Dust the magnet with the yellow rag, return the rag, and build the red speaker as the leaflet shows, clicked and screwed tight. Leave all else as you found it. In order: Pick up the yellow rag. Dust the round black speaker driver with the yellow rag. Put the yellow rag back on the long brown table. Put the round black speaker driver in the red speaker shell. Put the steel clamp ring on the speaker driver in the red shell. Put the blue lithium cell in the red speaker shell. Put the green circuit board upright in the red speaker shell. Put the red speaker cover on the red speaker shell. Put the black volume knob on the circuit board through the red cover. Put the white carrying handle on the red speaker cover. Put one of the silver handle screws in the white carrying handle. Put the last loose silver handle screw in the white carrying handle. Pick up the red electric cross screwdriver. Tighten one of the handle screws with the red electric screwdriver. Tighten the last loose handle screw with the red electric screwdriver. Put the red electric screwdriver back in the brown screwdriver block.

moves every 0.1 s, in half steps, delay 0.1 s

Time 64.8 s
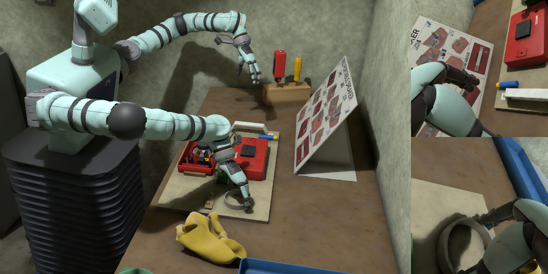C530 R522679483500600500550500414075t513496604i520583606m505584605e454606464 L539636601500600500447500585081t513510603i518411604m503411605e475605672

Rm500495500
Rt500504501i500499500m500499500
Rt500511502i500496501m500497500
R498484500t500518502i500493502m500494500
R498460500i500494502m500492500
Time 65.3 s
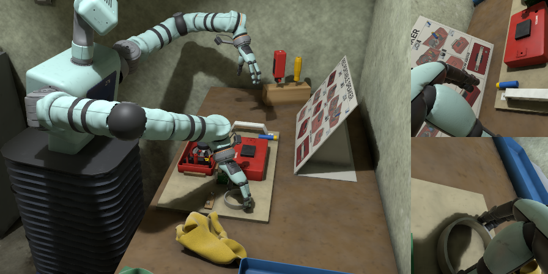C530 R522679484500600500550500414073t513497605i520585606m505581605e454606464 L539636601500600500447500585081t513510603i518411604m503411605e475605672

R498438500i500494502m500489500
R498422500500498500500
R492418509
R487424524500496500500t500514501i499497501e494468507
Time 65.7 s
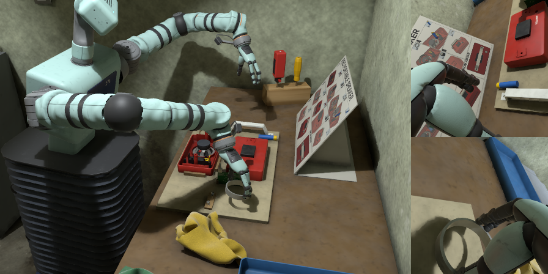C530 R522668484500600500551500414069t513499605i520582607m505581606e452599464 L539636601500600500447500585081t513510603i518411604m503411605e475605672

R479446549500496500500e499474514
R471476576500496500500
R468494591500496500500
R465496595500496500500
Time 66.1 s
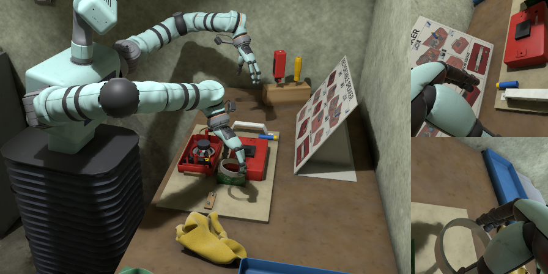C530 R518657494501600500553500415069t513499605i520582607m505580606e451591467 L539636601500600500447500585081t513510603i518411604m503411605e475605672

R461496594
R461496594502496502500
R462498592502496502500
R460500592500496500500
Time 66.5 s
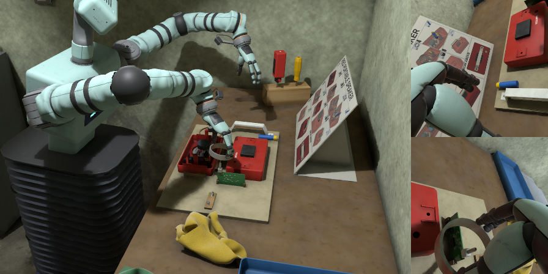C530 R511657516500600500556500417069t513499605i520582607m505580606e456589478 L539636601500600500447500585081t513510603i518411604m503411605e475605672

R461504594500494500500
R464508592502494500500e521514566
R465514585502496500500e519522561
R471518569500496500500
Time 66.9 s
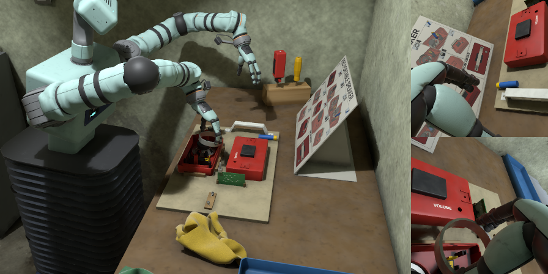C530 R503658537500600500559500419069t513499605i520582607m505580606e460589493 L539636601500600500447500585081t513510603i518411604m503411605e475605671

R480530547
R489542522
R495546505
R496540499
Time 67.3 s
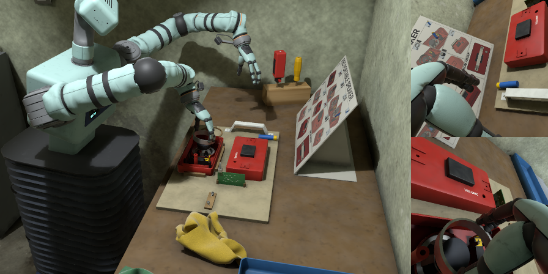C530 R498666548500600499560499420069t513499605i520582607m505580606e463594502 L539636601500600500447500585081t513510603i518411604m503411605e476605671

R496528499
hold
hold
hold
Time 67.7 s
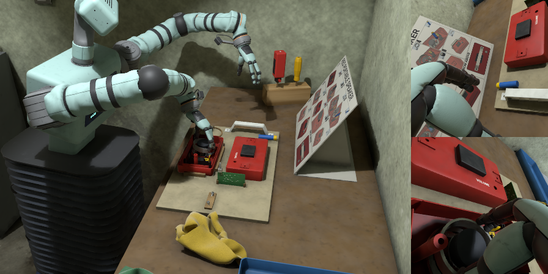C530 R498673548500600499560499420069t513499605i520582607m505580606e464598503 L539636601500600500447500585081t513510603i518411604m503411605e476605671

hold
R497498497503500495500
R494500499506500489500
R492502498508500483500
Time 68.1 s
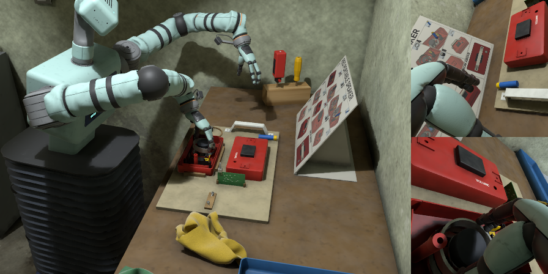C530 R498673548503600501560499420069t513499605i520582607m505580606e464598502 L539636601500600500447500585081t513510603i518411604m503411605e476605671

R490502498506500481500
R492500498506500483500
R494500499504500489500e498494500
R494502499503500495500t499514501i500496501
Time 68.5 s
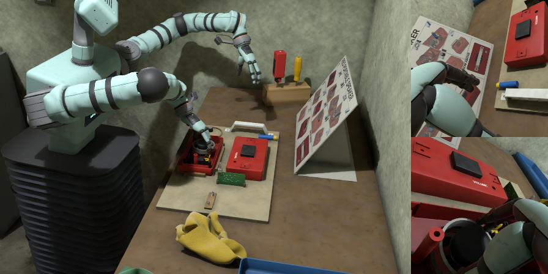C530 R497674548515599506560495420069t513499605i520582607m505580606e464599500 L539636601500600500447500585081t513510603i518411604m503411605e476605671

R496504499
R498506498
R498506498
R498506500
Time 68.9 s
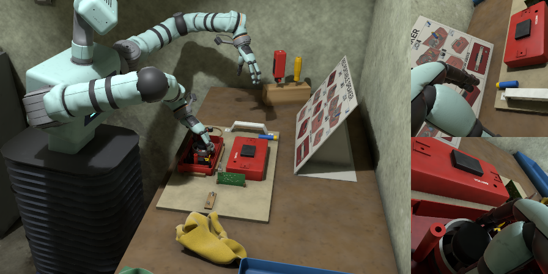C530 R497676548517598507560495420069t512499605i520582607m505580606e464599501 L539636601500600500447500585081t513510603i518411604m503411605e475605671

R498506500
R496506499
R496508499
hold
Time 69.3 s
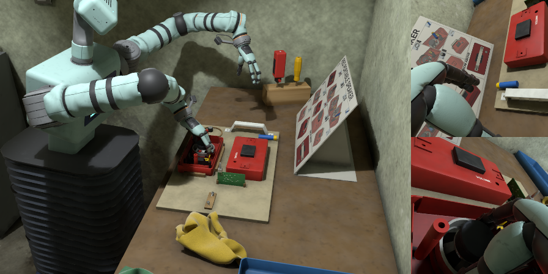C530 R497677548517598507560495420069t512500605i520582606m505581606e464600501 L539636601500600500447500585081t513510603i518411604m503411605e475605671

R498498500500500500500
hold
hold
hold
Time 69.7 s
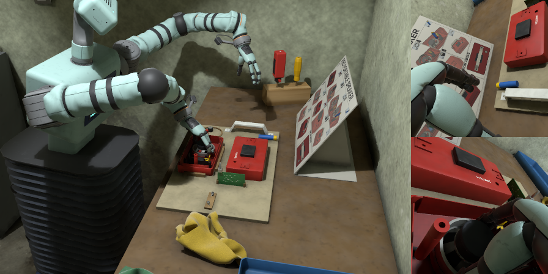C530 R497677548517598507560495420069t512500605i520582606m505581605e464600501 L539636601500600500447500585081t513510603i518411604m503411605e476605671

Rt501513501i499495501m501490500
hold
hold
hold
Li501500500
Lm501500500
Li502500500m502500500
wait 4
R498496500
hold
hold
hold
Rt502513501i499496501m500490500
R498498500t501507500i499498500m500494500 Lt500496501i500508501m500505500
Rt500501500i500499500m500499500 Lt500490501i500513501m500511500
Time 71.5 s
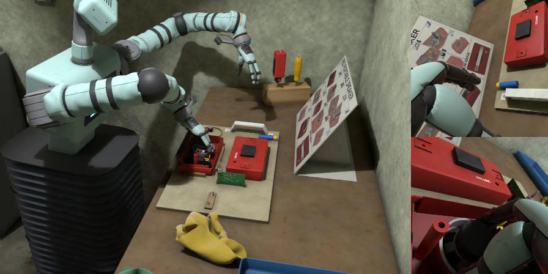C530 R497677548517598507560495420069t512500605i520582606m505581606e464600501 L539636601500600500447500585081t513510603i520411604m505411605e475605671

Rt500499500i500501500m500501500 Lt500488501i500513500m500512500
Lt500488500i500511500m500512500
Lt500489500i500512500m500512500
Lt500488500i500512500m500512500
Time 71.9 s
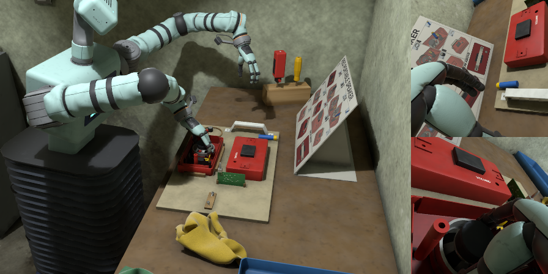C530 R497677548517598507560495420072t512498605i520583606m505582605e464600501 L539636601500600500447500585060t513498605i520427605m505424605e475605671

Lt500488500i500505500m500511500
Lt500496500i500504500m500505500
Lt500497500m500504500
Rm501499500 Lm500501500
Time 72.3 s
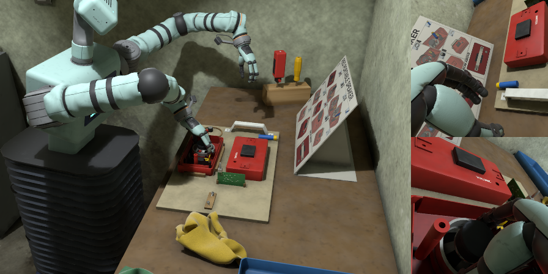C530 R497677549517598507560495420072t512498605i520584606m505583605e464600501 L539636601500600500447500585036t513486605i520437605m505437605e475605671

Rt500501501 Lt500491498i500505499m500505498
Lt500499500i500501500m500501500
R496486499 Lt499500500i500499500
R496462499 Lt500502501m500498501
R497442495
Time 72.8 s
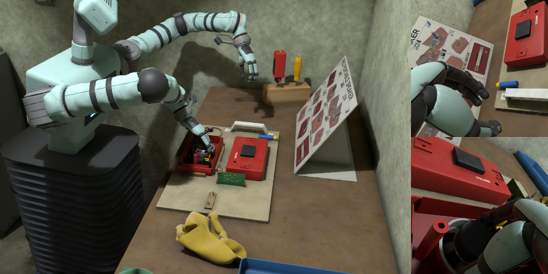C530 R497676548517598507560495420072t512498606i520583606m506583605e464599501 L539636601500600500447500585030t513482604i520440605m505439605e476605671

R499432485500502502500t500498500m500503500
R501430467499508506500t500496499m499503500
R505438440495514513500i500501499
R506448415494518517500t501497499 L502502492500504500500
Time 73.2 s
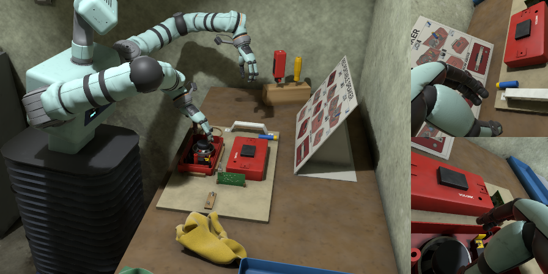C530 R497662545516599506558496418074t512497605i520583606m506584605e461589497 L539636601500600500447500585032t513483605i520439605m505438605e475605671

R506454405496520518500e477478438 L509514479500512500500
R507458403497520516500i501503499 L513526466500522500500
R507468403496518511500t500499500 L519536457500528498500
R503476400496518507500 L525542452500532498500
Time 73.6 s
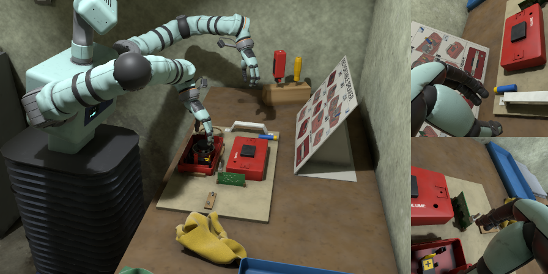C530 R499652525503600502546500411076t513494604i520581607m505585605e455583483 L541640597499600499455500589032t513483605i520439605m505438605e480608668

R501484400497516503500 L525542450500532500500
R500488398498514500500 L523540450500532500500
R498490395500514500500 L521540451500532498500
R498490395500514500500 L521542449500532498500
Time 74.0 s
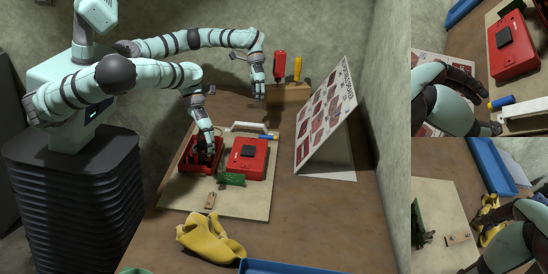C530 R500649503500600501535500406077t513493604i520581607m505585605e447580470 L547650587499600500479500598032t513483605i520439605m505438605e490617657

R500490398498514500500 L523542450500532498500
R501492402498514500500i500504499 L522540454500532498500
R501494410498512500500 L521536458500530498500
R498494422498510500500 L518530465500524498500
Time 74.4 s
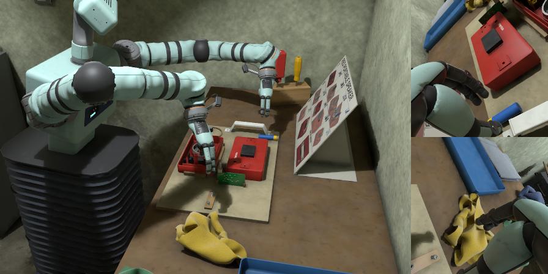C530 R500647480500600501524501403077t513493604i520582607m505585605e438580459 L553660576499600500504500600032t513483605i520439605m505438605e498624641

R498492444500508500500 L512520474500516498500
R497494467e494510489 L503510484500510498500
R497496487498502500500e501510494 L499502496
hold
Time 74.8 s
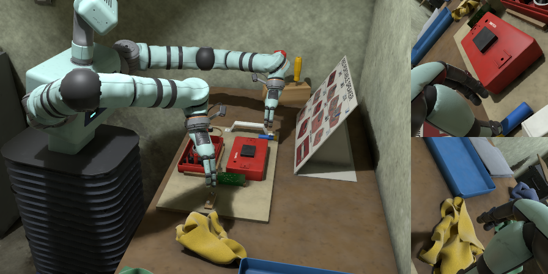C530 R500647467500600501519501402078t513493604i520585606m505585605e434581454 L556666570499600500518500598032t513483605i520439605m505438605e501627629

L498496502
hold
hold
hold
R500498502
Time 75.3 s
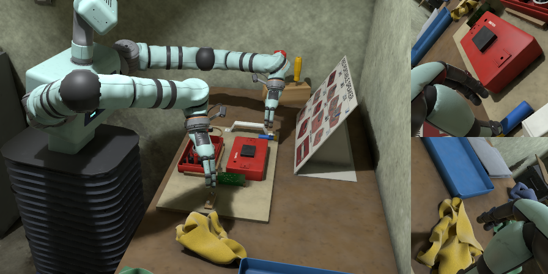C530 R500647467500600500518500402078t513493604i520585606m505585605e434582453 L556666570499600500518500598032t513483605i520439605m505438605e501627629

hold
hold
hold
L498520502
L498542502
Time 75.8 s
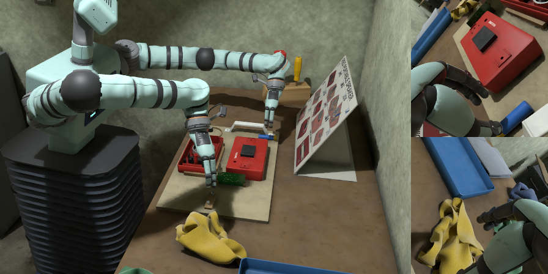C530 R501647467500600500518500402078t513493604i520585606m505585605e434582454 L556666570500600500518500598032t513483605i520439605m505438605e501627629

L498546502
L500542502
L498534500
L496526499
